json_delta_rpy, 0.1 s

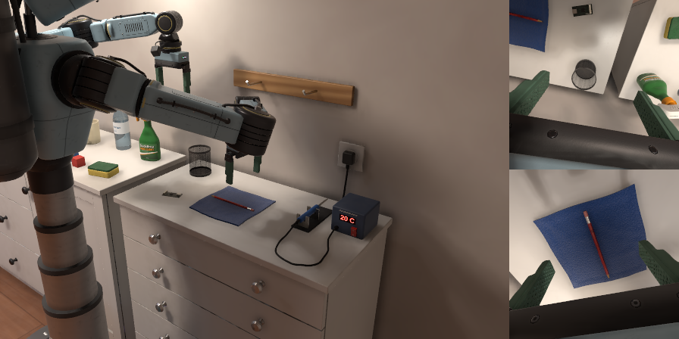R 449 -276 124, 0 6 -100, -100 9 1, 110. L 485 41 334, 0 0 -100, 0 100 0, 110. Camera -545 -1043 673, 74 54 -39, 59 -81 1

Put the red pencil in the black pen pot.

{"right": {"position": {"x": 1.1, "y": 1.7, "z": -0.2}, "rotation": {"roll": -0.9, "pitch": -0.6, "yaw": 1.7}}, "left": {"position": {"x": 0.0, "y": 0.1, "z": 0.0}}}
